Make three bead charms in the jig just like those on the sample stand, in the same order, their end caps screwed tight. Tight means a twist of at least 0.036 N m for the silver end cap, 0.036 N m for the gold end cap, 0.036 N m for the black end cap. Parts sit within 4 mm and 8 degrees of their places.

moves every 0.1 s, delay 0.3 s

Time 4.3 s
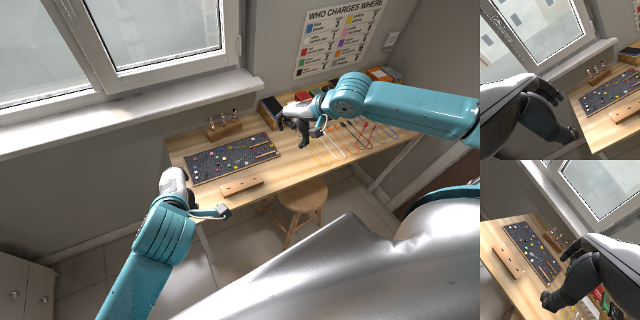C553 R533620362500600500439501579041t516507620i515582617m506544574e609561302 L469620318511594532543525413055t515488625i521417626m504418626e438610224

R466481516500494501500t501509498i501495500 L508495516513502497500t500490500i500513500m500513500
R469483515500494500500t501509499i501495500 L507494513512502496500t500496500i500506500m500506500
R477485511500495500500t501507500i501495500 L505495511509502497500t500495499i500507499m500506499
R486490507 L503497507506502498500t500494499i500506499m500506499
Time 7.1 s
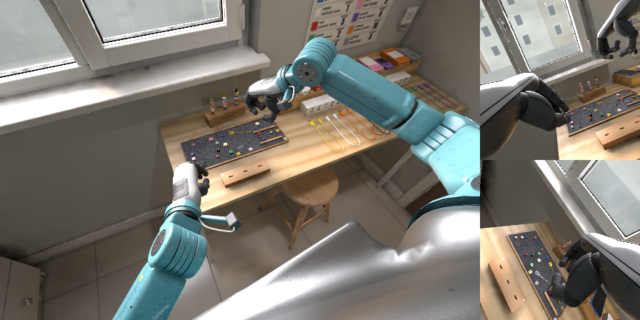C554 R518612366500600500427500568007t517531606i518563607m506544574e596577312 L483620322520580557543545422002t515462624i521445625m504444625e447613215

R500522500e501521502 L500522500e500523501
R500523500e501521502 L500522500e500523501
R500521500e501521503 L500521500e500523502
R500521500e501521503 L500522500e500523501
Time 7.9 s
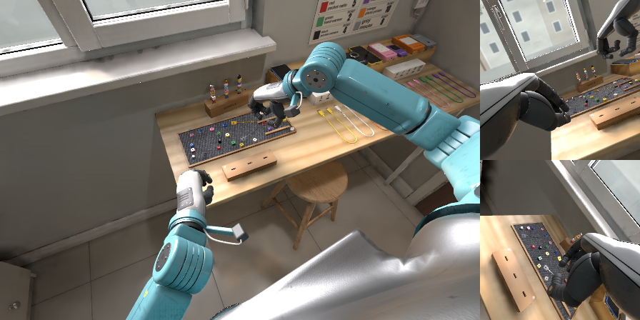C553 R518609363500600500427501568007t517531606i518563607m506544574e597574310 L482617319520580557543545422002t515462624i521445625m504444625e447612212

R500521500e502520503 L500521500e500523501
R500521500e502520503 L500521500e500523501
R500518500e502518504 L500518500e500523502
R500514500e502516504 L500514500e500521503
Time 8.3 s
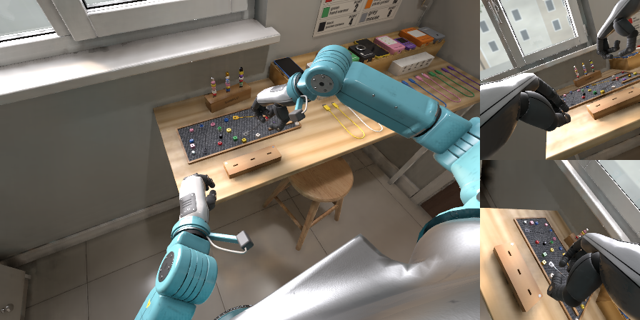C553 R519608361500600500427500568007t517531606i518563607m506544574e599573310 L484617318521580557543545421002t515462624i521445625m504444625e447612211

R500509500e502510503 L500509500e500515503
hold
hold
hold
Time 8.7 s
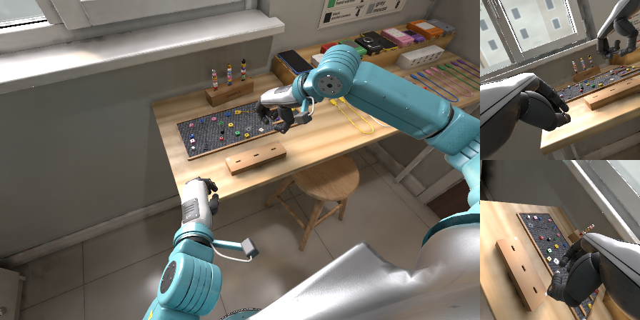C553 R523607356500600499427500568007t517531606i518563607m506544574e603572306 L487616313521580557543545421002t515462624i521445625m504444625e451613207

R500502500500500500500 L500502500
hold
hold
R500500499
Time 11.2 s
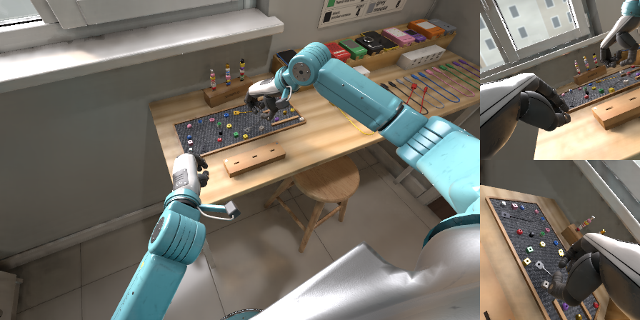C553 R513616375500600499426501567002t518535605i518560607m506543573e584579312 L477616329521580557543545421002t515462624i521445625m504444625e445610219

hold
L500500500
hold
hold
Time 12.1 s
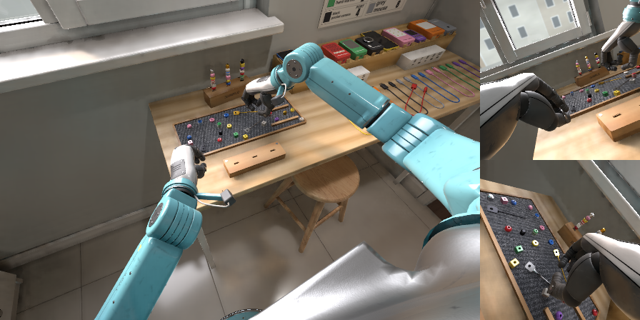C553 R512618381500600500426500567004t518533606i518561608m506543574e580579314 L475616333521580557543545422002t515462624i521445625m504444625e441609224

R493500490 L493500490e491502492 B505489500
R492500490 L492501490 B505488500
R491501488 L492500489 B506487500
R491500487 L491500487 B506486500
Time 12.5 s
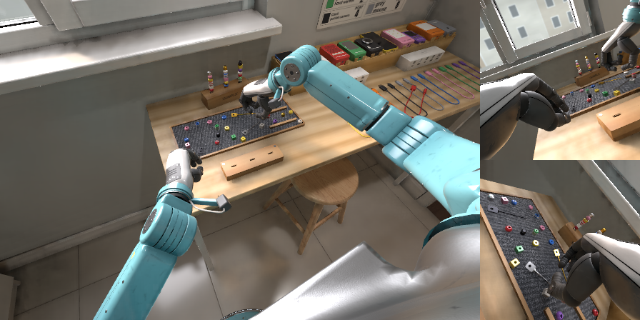C553 R511619380500600500426500567004t518533606i518561608m506543574e582580316 L475616332521580557543545422002t515462624i521445625m504444625e441610224

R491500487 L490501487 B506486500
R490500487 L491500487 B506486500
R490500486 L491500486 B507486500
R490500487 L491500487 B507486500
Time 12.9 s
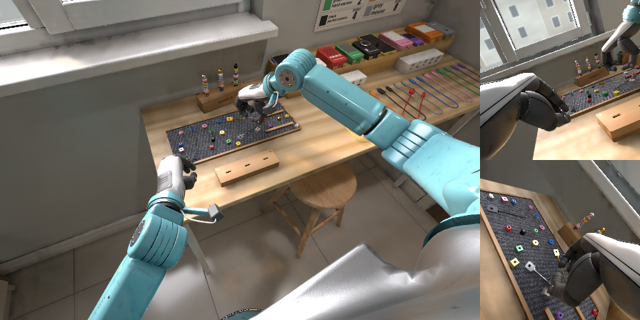C553 R509617376500600500426500568004t518533606i518561608m506543574e582580315 L472615329521580557542545421002t515462624i521445625m504444625e437609221

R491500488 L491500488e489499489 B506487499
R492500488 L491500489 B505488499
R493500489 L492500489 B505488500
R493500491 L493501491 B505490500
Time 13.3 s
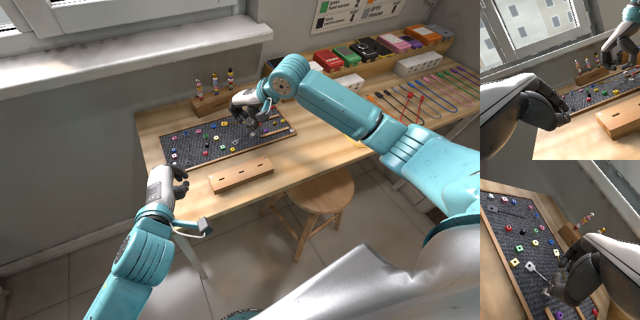C553 R504618371500600500426500567004t518533606i518561608m506543574e581582316 L468615324521580557542545421002t515462624i521445625m504444625e434610215

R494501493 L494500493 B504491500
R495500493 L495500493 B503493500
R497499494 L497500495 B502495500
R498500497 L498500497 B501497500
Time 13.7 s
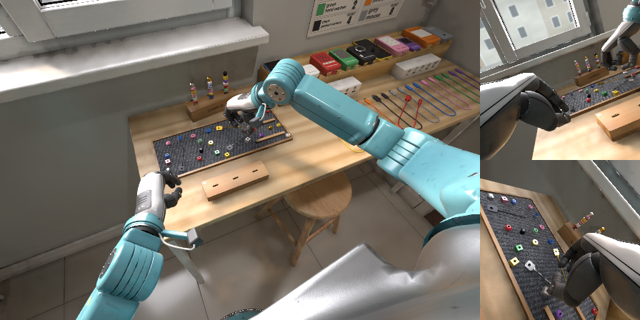C554 R500620363500600500426500567004t518533606i518561608m506543574e579585310 L463617315521580557542545421002t515462624i521445625m504444625e428612207

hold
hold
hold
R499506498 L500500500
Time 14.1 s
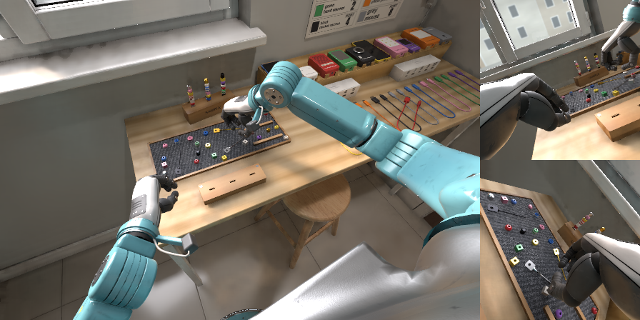C553 R499616363500600500425500567004t518533606i518561608m506543574e580583313 L463614315520580557543545422002t515462624i521445625m504444625e429608206

R499512496500501500500
R498516495
R498515496500501500500
R498512497
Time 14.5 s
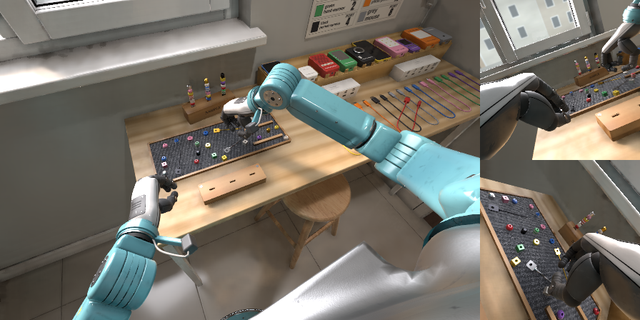C553 R499618362500600500425500567004t518533606i518561608m506543574e580583313 L463614315520580557543545422002t515462624i521445625m504444625e429608206

R499509499
R500509500
R500510501
R500509501
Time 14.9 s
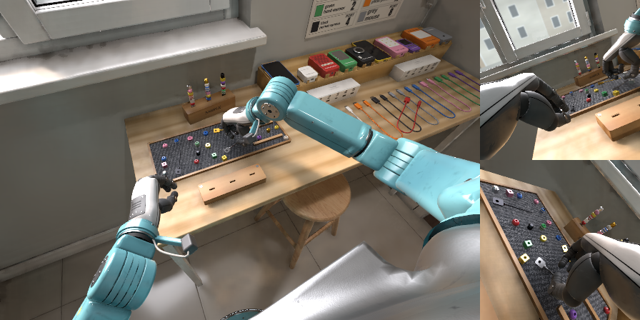C553 R498623361500600500426500568004t518533606i518561608m506543574e579585311 L463614315520580557543545422002t515462624i521445625m504444625e429608206

R501507500
hold
R500501500
hold
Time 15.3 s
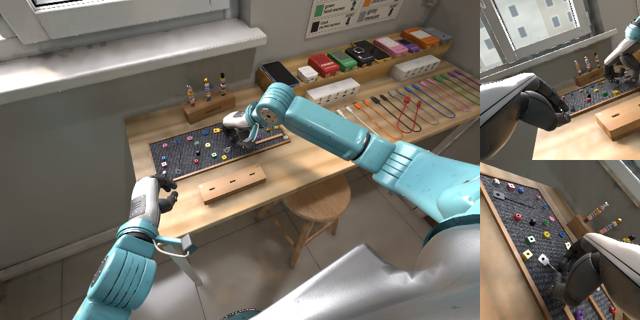C553 R498627361500600500426500568004t518533606i518561608m506543574e579586310 L463614315520580557543545422002t515462624i521445625m504444625e429608206

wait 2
R499501501
R498503502
R498505502
R499506501
R500504500
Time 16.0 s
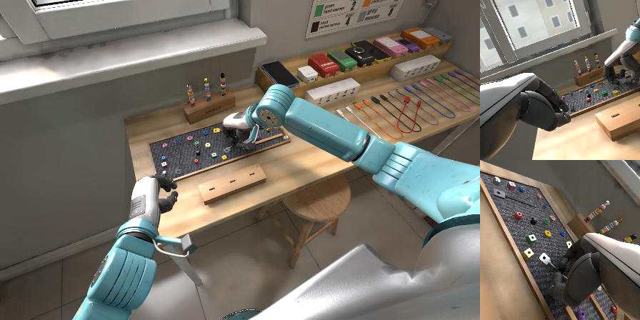C553 R498628361500600500426500568004t518533606i518561608m506543574e579587309 L463614315520580557543545422002t515462624i521445625m504444625e429608206

hold
Rt500503500i500498501
Rt500505500i500496501
hold
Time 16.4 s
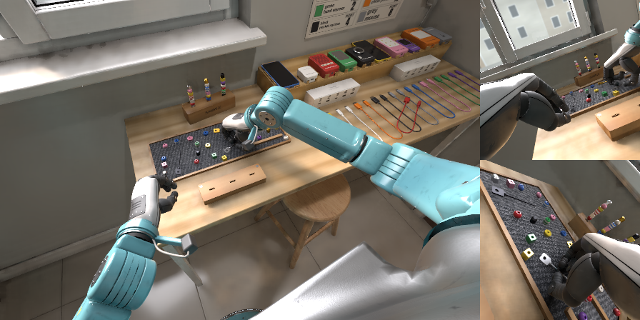C553 R498629362500600500426500568004t518533606i518560607m506543574e578587309 L463614315520580557543545422002t515462624i521445625m504444625e429608206

Ri500495500
Ri501495500
Rt500501500i501495500
Rt500502500i501496500
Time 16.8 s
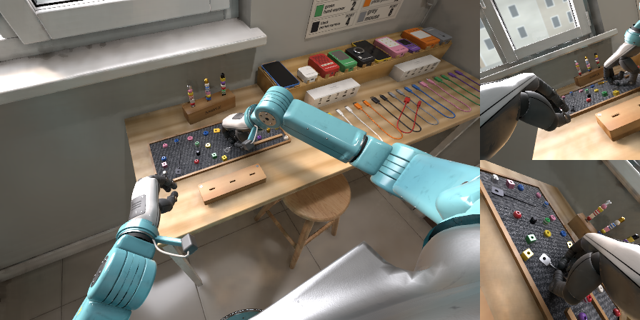C553 R498629362500600500426500568000t518537606i518557608m506543574e578587309 L463614315520580557543545422002t515462624i521445625m504444625e429608206

Rt500503500
R501501499t500500499i499500500
R500497499t500502498i500498499m500500497
R500493500
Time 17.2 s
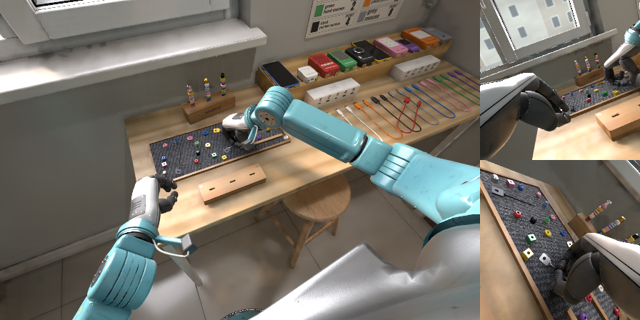C553 R498629362500600500426500568000t518539606i520552607m506543574e578587309 L463614315520580557543545422002t515462624i521445625m504444625e429608206

R500490500t501503499i501497499m500500497
R500490500m500500497
R500490501t500503499i500497498m500500497
R500490501m500500497
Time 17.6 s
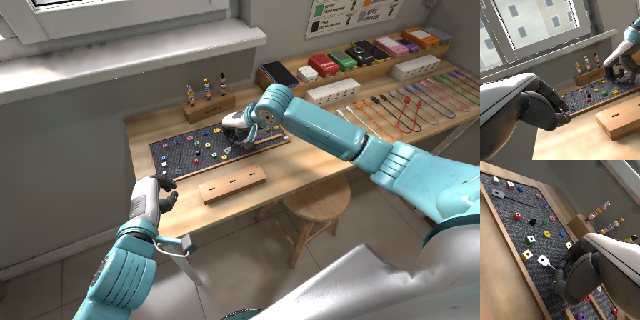C553 R498627362500600500426500568000t518539606i519552607m506544572e578587310 L463614315520580557543545422002t515462624i521445625m504444625e429608206

R500491501m500500497
R500493500i501496498m500500497
hold
Rm500501498
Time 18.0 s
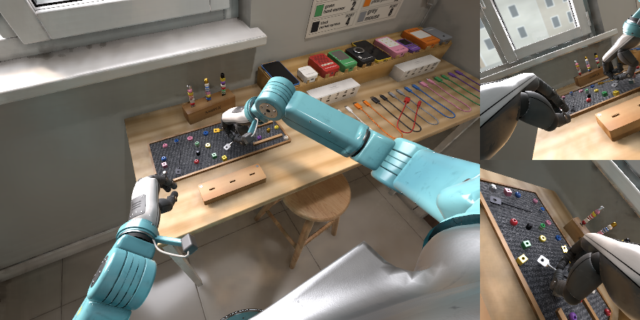C553 R498623362500600500426500568000t518539606i519552608m506544569e578586311 L463614315520580557543545422002t515462624i521445625m504444625e429608206

hold
hold
R500494499502499499500
R500487497505497499500
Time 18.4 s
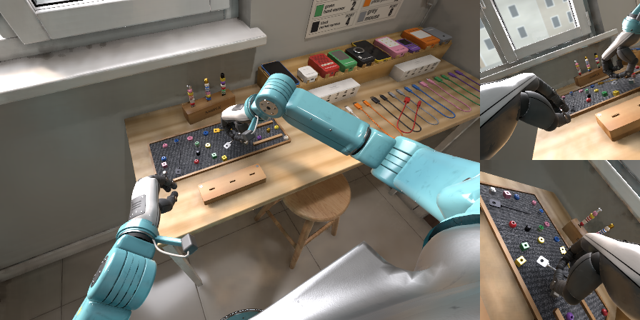C553 R498622362500600500426500568000t518539606i519552608m506544565e578585311 L463614315520580557543545422002t515462624i521445625m504444625e429608206

R500479495507496499500
R500476493509494498500
R499477490511493497500
R498482488513492497500
R497487487513492497500
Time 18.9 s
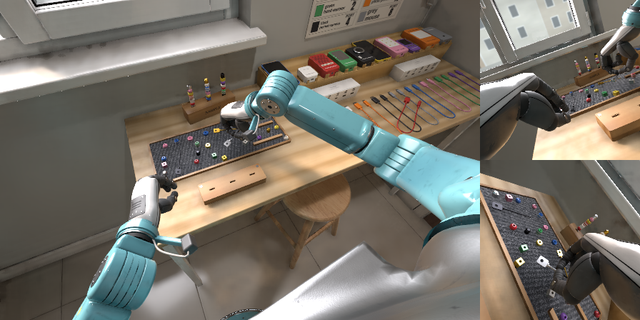C553 R498617361501600506424497565000t518539606i519552608m506545565e580584312 L463614315520580557543545422002t515462624i521445625m504444625e429608206

R496490486513492497500
R496491485512492497500
R495491484512492497500
R494493484513492497500
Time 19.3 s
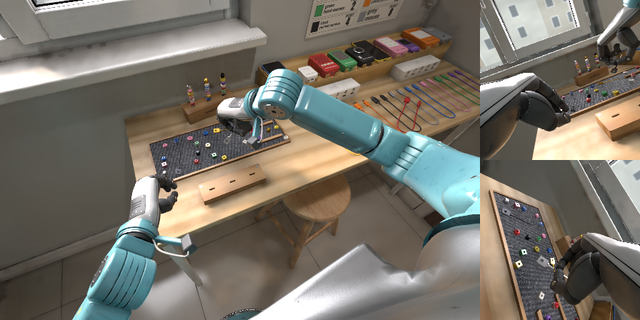C553 R497609357504597524417490555000t518539606i519552608m506545565e583582312 L463614315520580557543545422002t515462624i521445625m504444625e429608206

R494495484513492497500
R494497483513492497500
R494497483513492497500
R494498484513492497500
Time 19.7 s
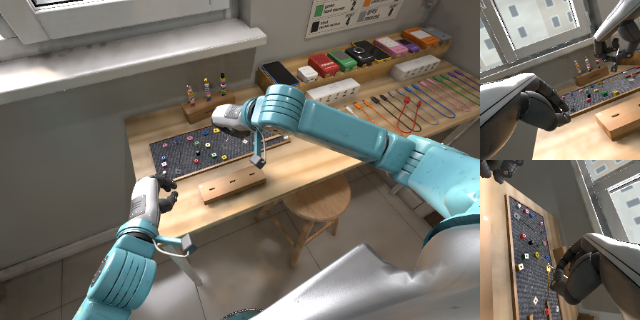C553 R496605352504592539412485544000t518539606i519552608m506545565e584583310 L463614315520580557543545422002t515462624i521445625m504444625e429608206

R495498485513492497500
R495499485513492498500
R495499485513492497500
R495501485513492497500
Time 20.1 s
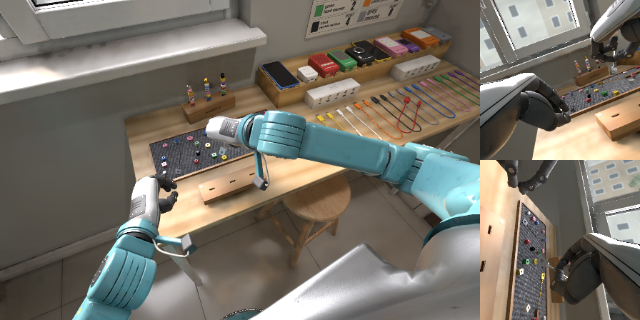C553 R493603345502581558406481529000t518539606i519552608m506545565e585585308 L463614315520580557543545422002t515462624i521445625m504444625e429608206

R495501486513491497500
R496502487513492497500
R495502487513492497500
R495503487513492497500
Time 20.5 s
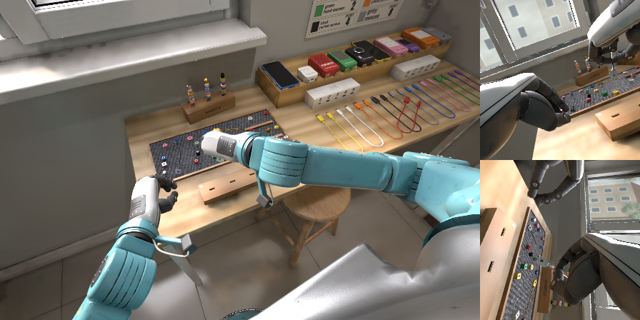C553 R491602340498570571403481516000t518539606i519552608m506545565e586587305 L463614315520580557543545422002t515462624i521445625m504444625e429608206

R495503487513492497500
R495503488513492497500
R495503488513492497500
R495503488513492497500
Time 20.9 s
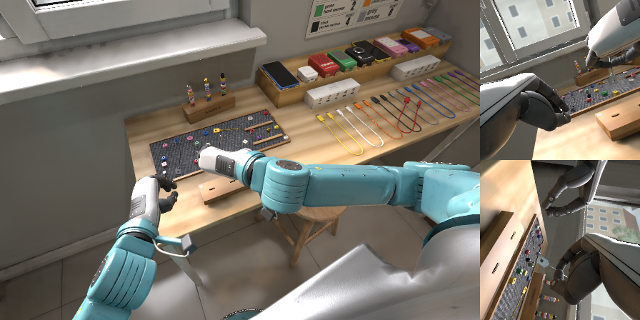C553 R488603334491554584401484499000t518539606i520552608m506545565e588588302 L463614315520580557543545422002t515462624i521445625m504444625e429608206

R494503487513492497500
R494504488513492497500
R494504489512492498500
R495506490511492498500
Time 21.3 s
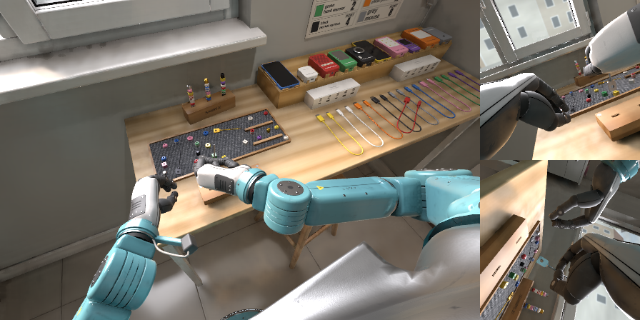C553 R486603329483538591402490485000t518539606i520552608m506545565e589590299 L463614315520580557543545422002t515462624i521445625m504444625e429608206

R496508492510494498500
R498511495506496498500t501502500i501496497e501500498
R500512498
R501508500
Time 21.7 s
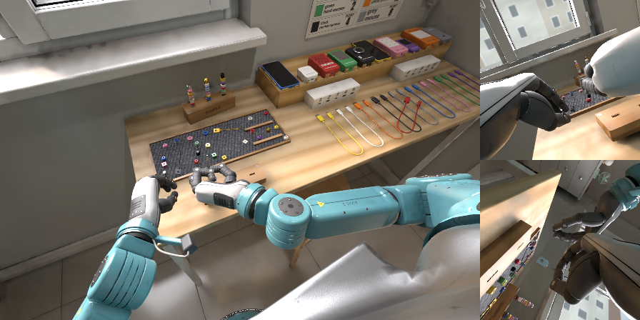C553 R483604325473522594404497473000t518539606i520552608m506545565e590591297 L463614315520580557543545422002t515462624i521445625m504444625e429608206

hold
hold
hold
hold
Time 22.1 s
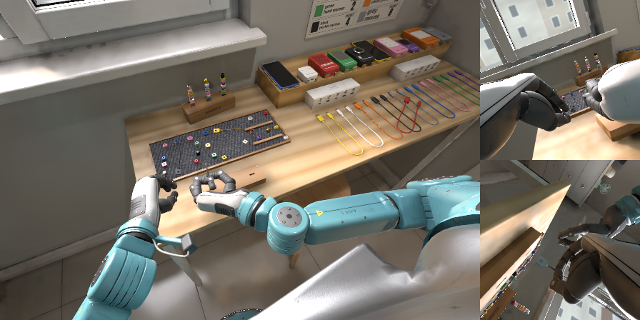C553 R482608324470518594405500470000t518539606i520551608m506545565e591591296 L463614315520580557543545422002t515462624i521445625m504444625e429608206

hold
R500500501
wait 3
L500500501502501501500
L499500501504501503500
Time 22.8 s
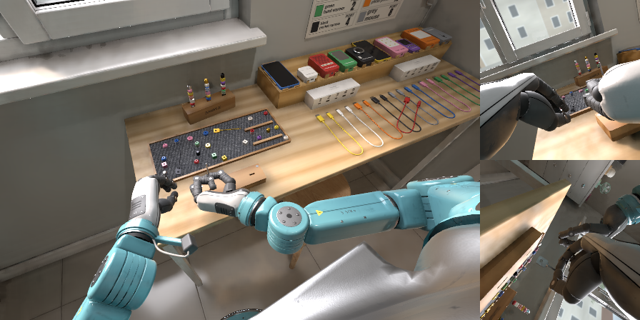C553 R482608324470518594405500470000t518539606i520551608m506545565e591591296 L463614315520580557543545422002t515462624i521445625m504444625e429608206

L499501502507502505500
L499501503509503507500
L498501503510504508500
L498502503511504508500
L497502503511504508500
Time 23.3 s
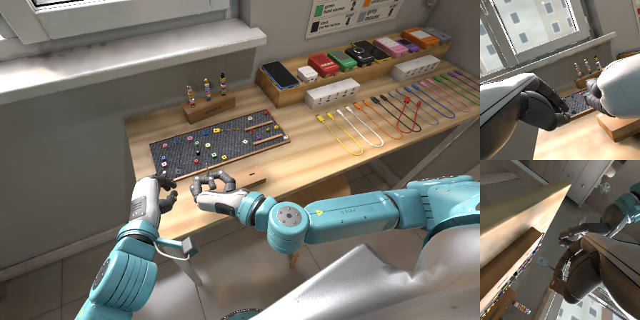C553 R482608324470518594405500470000t518539606i520551608m506545565e591591296 L462614315519578560541549423002t515462624i521445625m504444625e429608205

L498501503511504508500
L497501503511504508500
L498502503510504507500
L498502502507503505500e507502495
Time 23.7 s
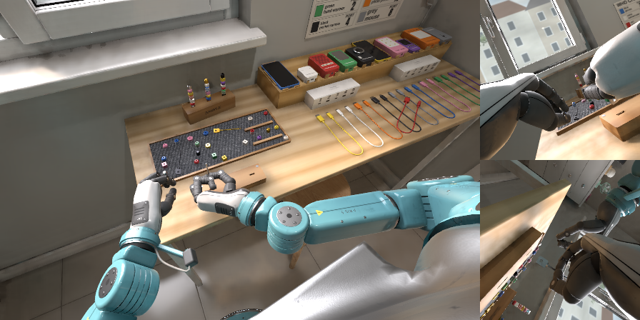C553 R483608324470518594405500470000t518539606i520551608m506545565e591591296 L461614317514569571529566430002t515462624i521445625m504444625e429608201

L499501501505502503500
hold
hold
hold
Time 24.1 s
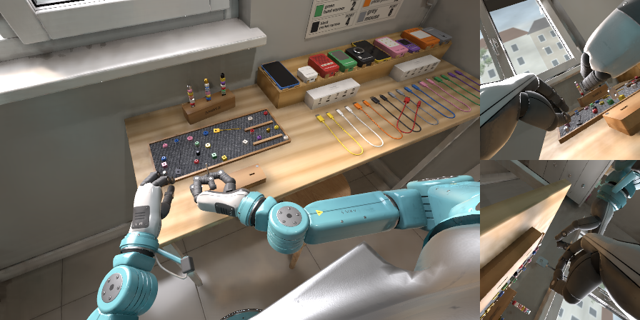C553 R482608324470518594405500470000t518539606i520551608m506545565e591591296 L460614318511561578519576438002t515462624i521445625m504444625e433609198

hold
R500501500500501501500
R500504499500503501500
R500506499500504501500
R500508499500504501500
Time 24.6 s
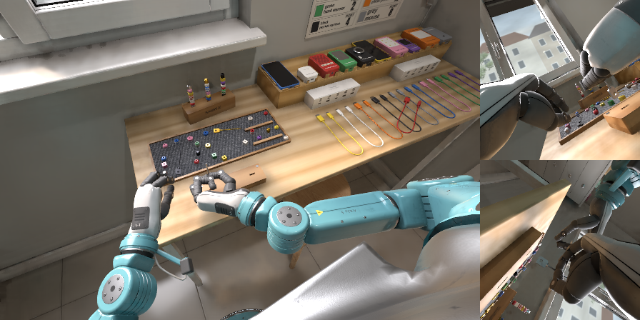C553 R483608324470518594405500470000t518539606i520551608m506545565e591591296 L460614319511559580517578440002t515462624i521445625m504444625e434609197

R501507499500504501500
R500505499500503501500
R500503499
hold
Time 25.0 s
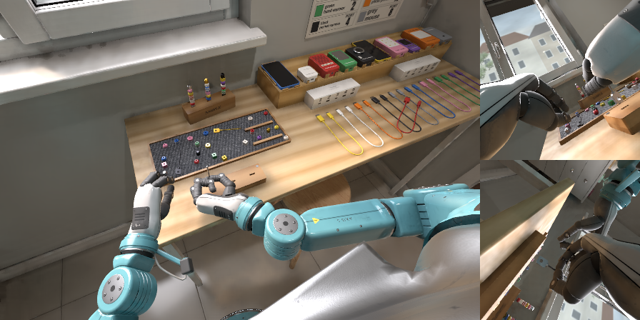C553 R483611324474518595403499474000t518539606i520551608m506545565e590593293 L460614319511559580517578440002t515462624i521445625m504444625e434609197

hold
R500500500
hold
R500500500500501500500
R501500500500503501500
R501501500501503501500
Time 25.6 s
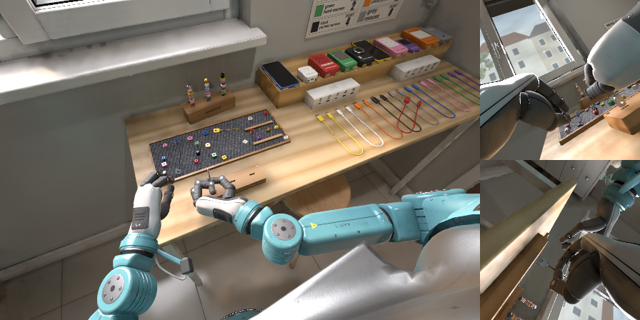C553 R483612323477517596403498477000t518539606i520551608m506545565e589595292 L460614319511559580517578440002t515462624i521445625m504444625e434609197

hold
R500501500500501500500
R500502500
R500503500
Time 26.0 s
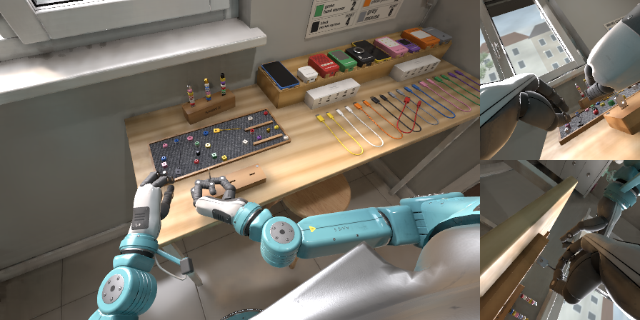C553 R483612323479516596402497480000t518539606i520551608m506545565e588596291 L460614319511559580517578440002t515462624i521445625m504444625e434609197

R500504500
R500504500
hold
R500502500
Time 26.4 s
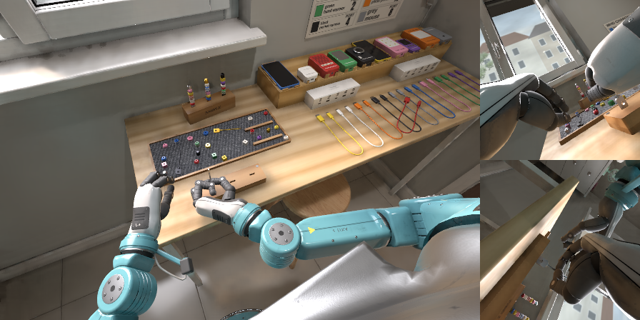C553 R483613323480517597402497480000t518539606i520552608m506545565e588596290 L460614319511559580517578440002t515462624i521445625m504444625e434609197

hold
hold
R500500500
R500499500500501500500
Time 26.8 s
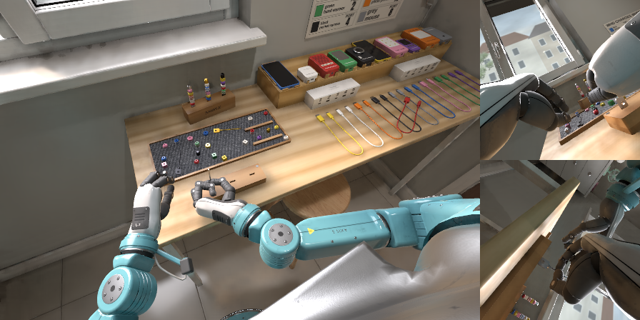C553 R483614323480517597402497480000t518539607i520552608m506545565e588596290 L460614319511559580517578440002t515462624i521445625m504444625e434609197

R500499499500506500500
R500499499500510500500
R500500500500508500500 L500500500
hold
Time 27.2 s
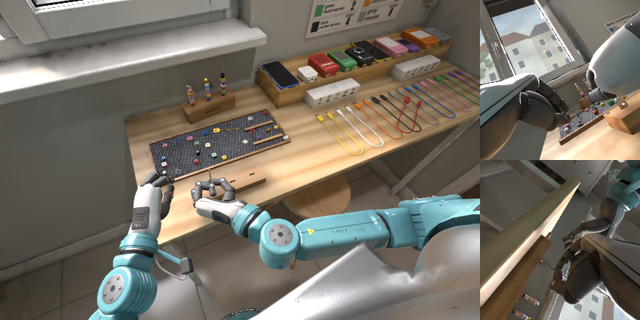C553 R483614323482517597402497482000t518539607i520551608m506545565e588597290 L460614319511559580517578440002t515462624i521445625m504444625e434609197

R500500500
R500501499
R499502499
R499503500
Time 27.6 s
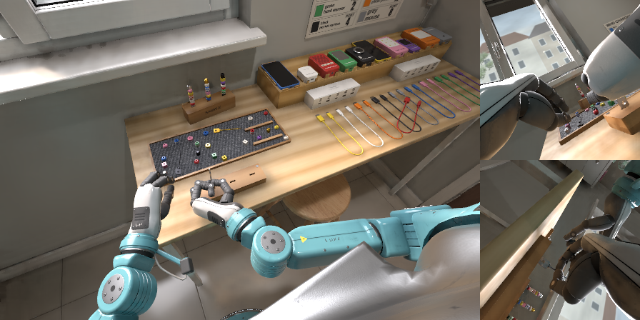C553 R484614323490517598400497491000t518539607i520551608m506545565e584600286 L460614319511559580517578440002t515462624i521445625m504444625e434609197

R500503500
Rt501504498
Rt500504497i500498499
R500500500
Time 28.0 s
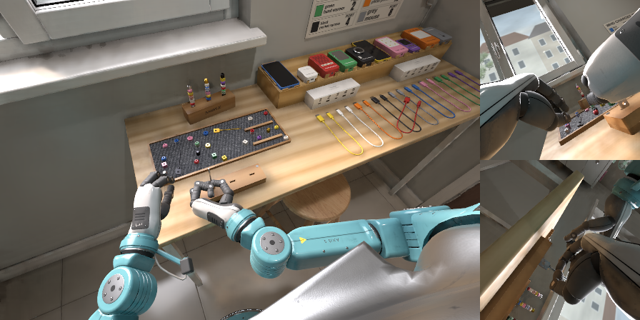C553 R483614323490517598400497490000t518539607i520550606m506545565e584600286 L460614319511559580517578440002t515462624i521445625m504444625e434609198

hold
Ri500498499
hold
hold
